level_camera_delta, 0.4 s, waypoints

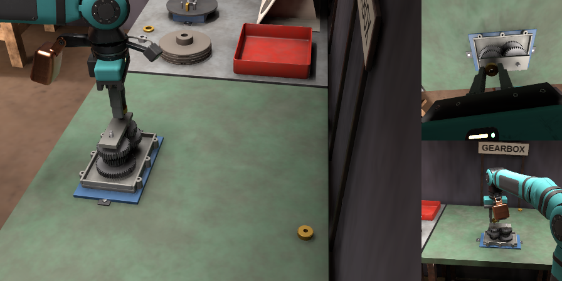R -192 594 867, 0 100 0, -1 0 -100, 27. Camera 1563, -1 62 79, 100 1 0

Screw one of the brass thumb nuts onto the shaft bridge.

R498502500500500500474
